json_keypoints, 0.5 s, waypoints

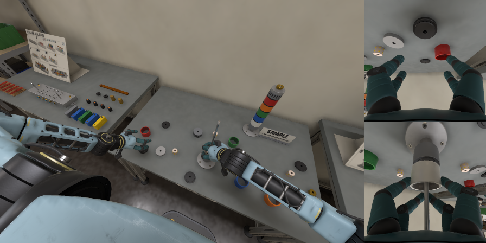R 462 43 123, 50 45 -74, -67 75 0, 49, tips 18 -32 131, 19 34 131, -19 5 130, -19 -5 130. L 380 384 96, 66 -12 -74, 17 98 0, 80, tips 18 49 131, 19 -48 131, -19 -48 131, -19 48 131. Base. Camera 122 33 710, 57 26 -78, 41 -91 0
{"right": {"points": [401.4, -10.9, 211.9, 484.7, 16.8, 123.2, 438.6, 68.4, 122.9], "thumb": [18.4, -31.8, 130.5], "index": [18.6, 33.6, 130.9], "middle": [-18.6, 5.4, 130.0], "ring": [-18.6, -5.4, 130.0]}, "left": {"points": [300.7, 397.8, 185.3, 388.2, 433.3, 95.9, 370.8, 334.5, 95.9], "thumb": [18.3, 48.6, 131.1], "index": [18.6, -48.0, 131.2], "middle": [-18.6, -48.5, 131.0], "ring": [-18.6, 48.5, 131.1]}, "base": [0.0, 0.0, 0.000]}

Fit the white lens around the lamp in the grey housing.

{"right": {"points": [400.5, -9.8, 209.1, 478.8, 23.5, 120.3, 442.7, 63.9, 120.1], "thumb": [18.4, -18.6, 128.3], "index": [18.6, 12.4, 126.9], "middle": [-18.6, -11.2, 121.5], "ring": [-18.6, 11.3, 121.5]}, "left": {"points": [300.8, 397.7, 185.2, 388.4, 433.6, 95.9, 370.9, 334.3, 95.8], "index": [18.6, -48.3, 131.5], "middle": [-18.6, -48.1, 131.0], "ring": [-18.6, 48.1, 131.2]}, "base": [-0.1, -0.1, 0.000]}
